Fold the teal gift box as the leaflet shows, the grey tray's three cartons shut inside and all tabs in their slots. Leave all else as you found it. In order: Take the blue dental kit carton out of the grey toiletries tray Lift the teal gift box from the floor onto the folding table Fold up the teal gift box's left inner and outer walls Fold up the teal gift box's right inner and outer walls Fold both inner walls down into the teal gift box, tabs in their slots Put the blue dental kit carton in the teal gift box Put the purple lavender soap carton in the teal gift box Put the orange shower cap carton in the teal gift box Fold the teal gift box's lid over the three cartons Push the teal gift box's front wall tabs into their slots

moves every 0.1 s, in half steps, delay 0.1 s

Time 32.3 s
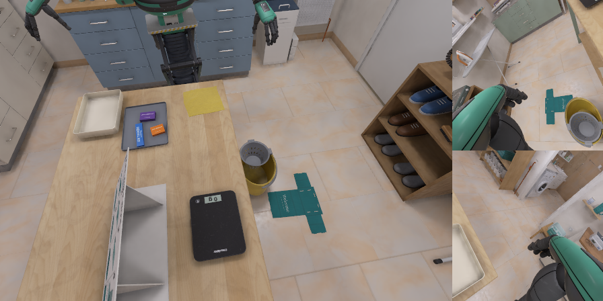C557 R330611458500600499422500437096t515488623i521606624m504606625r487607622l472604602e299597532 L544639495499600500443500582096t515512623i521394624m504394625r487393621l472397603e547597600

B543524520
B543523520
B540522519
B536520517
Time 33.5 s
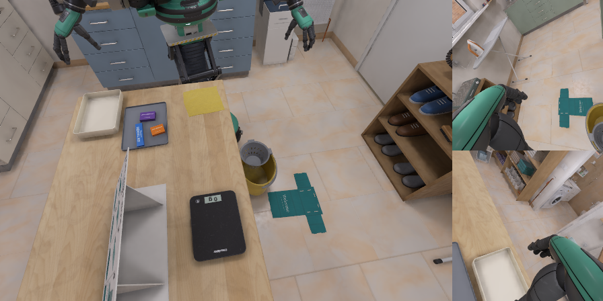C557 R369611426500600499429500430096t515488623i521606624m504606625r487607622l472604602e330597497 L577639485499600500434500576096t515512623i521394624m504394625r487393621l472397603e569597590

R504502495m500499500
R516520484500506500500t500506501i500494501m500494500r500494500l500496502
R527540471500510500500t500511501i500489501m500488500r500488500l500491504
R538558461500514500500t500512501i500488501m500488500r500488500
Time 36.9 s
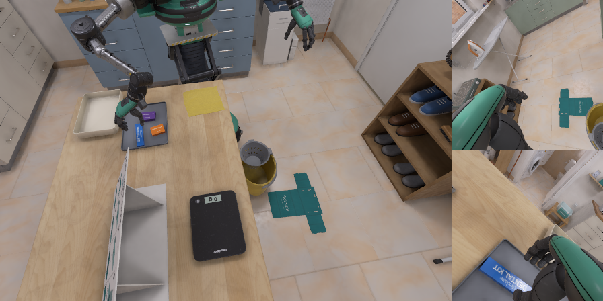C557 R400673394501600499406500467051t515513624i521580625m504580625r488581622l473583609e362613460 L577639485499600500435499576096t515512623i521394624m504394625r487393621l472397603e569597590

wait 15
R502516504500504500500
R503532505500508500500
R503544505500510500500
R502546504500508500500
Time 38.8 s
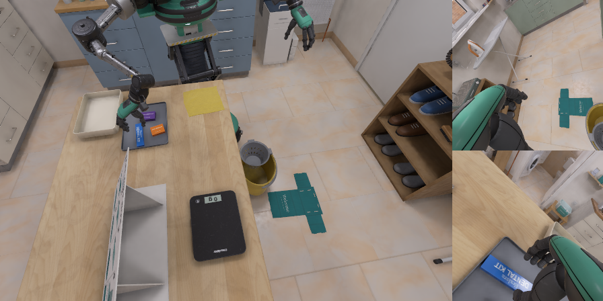C557 R401677394501600499405500470051t515513624i521580625m504580625r488581622l473583609e364615459 L577639485499600500435500576096t515512623i521394624m504394625r487393621l472397603e569597590

R504542503
R503532501
R500520500
R499512498
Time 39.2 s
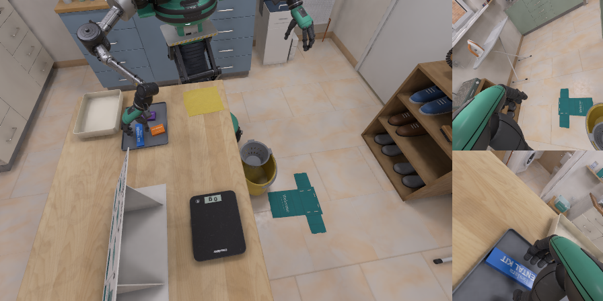C557 R401686395501600499404500473051t515513624i521580625m504580625r488581622l473583609e366618459 L577639485499600500435499576096t515512623i521394624m504394625r487393621l472397603e569597590

R500506500
hold
hold
R500500500
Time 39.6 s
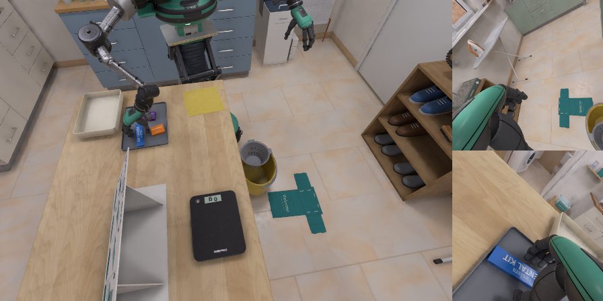C557 R401687395500600499404500473051t515513624i521580625m504580625r488581622l473583609e366618459 L577639485499600500435499576096t515512623i521394624m504394625r487393621l472397603e569597590

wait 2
Rt500503500i500497500m500497500r500497500l500497500 Lt500491502i500502501m500503500r500503500l500503502
Rt500509500i500492500m500492500r500492500l500492500 Lt500486502i500508501m500509500r500509500l500507504
Rt500512500i500488500m500488500r500488500l500488500 Lt500483501i500511501m500512500r500512500l500510505
Rt500511500i500489500m500489500r500488500l500489500 Lt500488500i500513500m500512500r500512500l500510504
Rt500503500i500494500m500495500r500495500l500495500 Lt500489500i500511500m500512500r500512500l500510503
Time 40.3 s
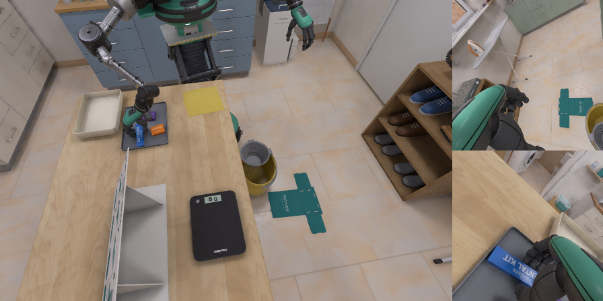C557 R401687395500600499404500473029t515524624i521569626m504569625r488570622l472571609e366618459 L577639485499600500435499576073t515494624i521407625m504406625r487406621l472407608e569597590

Rt500502500i500497500m500497500r500497500l500497500 Lt500488500i500512500m500512500r500512500l500510501
Rt501509498i500494499m500497499r500495500l500495500 Lt500491500i500512500m500512500r500512500l500513500
Rt502522494i500488497m500495498 Li500512500m500512500r500512500l500511500
Rt503528490i499485495m500493497r500495499 Lt500497500i500507500m500511500r500506500l500505500
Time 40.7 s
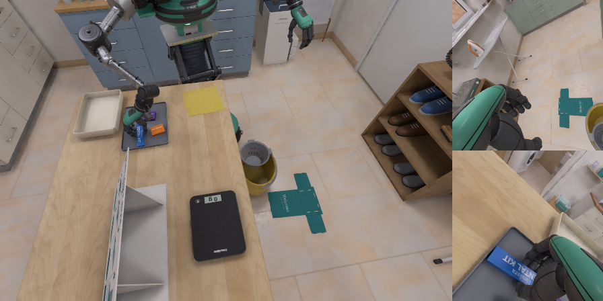C557 R401687395500600499404500473025t515526624i521566626m504567625r487566622l472566609e366618459 L577639485499600500435499576047t515484624i521422625m504421625r488421621l472423609e569597590

Rt502523492i499487496m500494498r500495498 Li500505500m500505500r500505500l500503500
Rt501521493i499486496m500493498l500497500 Lt500497500i500504500m500503500r500504500
Rt500519494i500487496r501496499 Lt500496500i500503500r500503500
Rt499517496i500488497m501494499r501498499 Lt500494499i500504499m500503499
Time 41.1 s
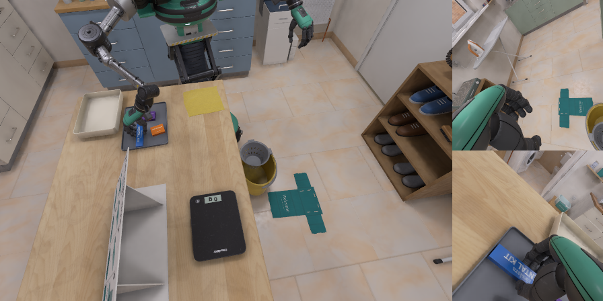C557 R401687395500600499404500473024t516527624i520567626m504566625r487564622l472563609e366618459 L577639485499600500435499576038t515480624i521428625m504428625r488427621l472425609e569597590

Rt499515496i500489497m501495499 Lt500499500i500500499m500501500
Rt499513497i500491498m500496499 Lt501500500i500499500
Rt499510497i500493498m500497499r500499500 Lt500501501m500499501
Rt498508498i500494499m500498499
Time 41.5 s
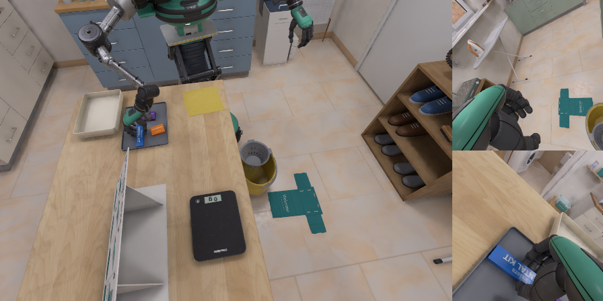C557 R401687395500600499404500473025t516526624i521566625m504566625r488565621l472562609e366618459 L577639485499600500435499576035t515478624i521428625m504428625r488427621l472426609e569597590

Rt498507498i500495499
Rt499509498
Rt500511498i500495499 Lt500500499
Rt500512497i500494498
R502494499m500497499
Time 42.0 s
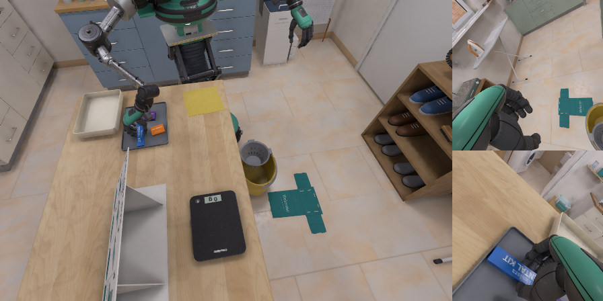C557 R401687395500600499404500473025t515525624i521566626m504566625r488565622l472562609e366618459 L577639485499600500435499576035t515478624i521428625m504428626r488427621l472426609e569597590

R500484500
R500470500t500513497i500493498r500498499
R499458498t500514497i500492498m500496499
R500444500t500515496
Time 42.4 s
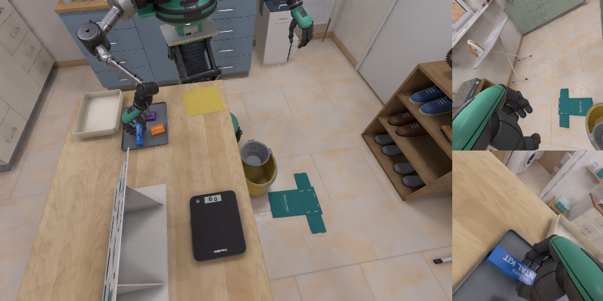C557 R402681394501600499404500473025t515526624i521566625m504566625r488565622l472562609e365617459 L577639485499600500435499576036t515478624i521428625m504428626r488427621l472426609e569597590

R502436504499498498500e487472501 L495500498500502500500
R508440507498492496500t500514497i499492498 L485498494497506499500
R519452510498484492500t500513497 L475496491496510500500
R528468517498476488500 L464494488491514500500
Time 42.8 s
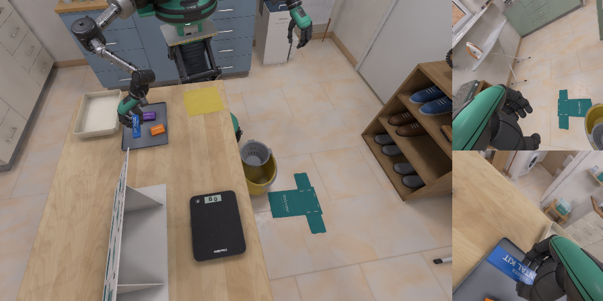C557 R404669396504600498406503467025t515526624i521566625m504566625r488565622l472562609e362612460 L575639484499600499438501578036t515478624i521428625m504428626r488427621l472426609e569597590

R532482521498472483500t500512497i500493498r500499500 L455494484488518500500
R535488522497470481500m500497499 L450494484490520499500
R537490521497468481500t500511498 L450492484491520500500
R536490519498468483500r500498499 L449490482489522501500
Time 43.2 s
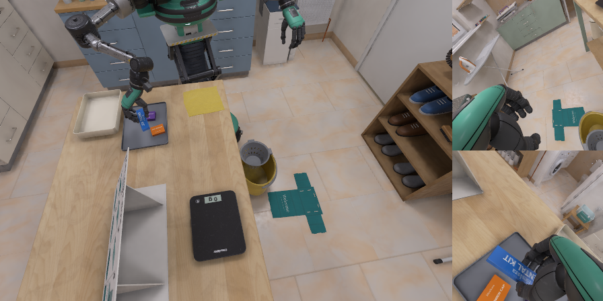C557 R412666400517599497416513447025t515526624i521566625m504566625r487566622l472562609e355610464 L564637480499600491449507586036t515478624i521428625m504428626r488427621l472426609e569596590

R536492519498468483500i500494499 L451492481488522500500
R537492521498468480500 L451494481488520500500
R537492521498470480500t499510498r500499500 L449494482489520501500
R536492519497470481500t499509498i500495499m501498499 L451494481491520500500
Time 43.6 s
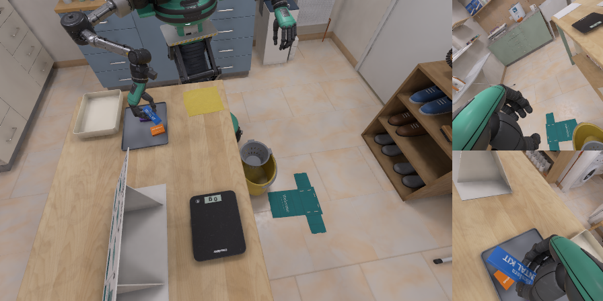C557 R420664404530595501433522429025t515525624i521566626m504566625r487565621l472562609e350609467 L553636476497599484463514592036t515478624i521428625m504428626r488427621l472426609e569597589

R537492521497468481500t499508498 L451494481490520499500
R536492519497468481500t500507498i500496499 L451494481488520500500
R536494519497468481500t500506499 L449492482488520500500
R536494519497468481500t500508499 L449492482489520501500
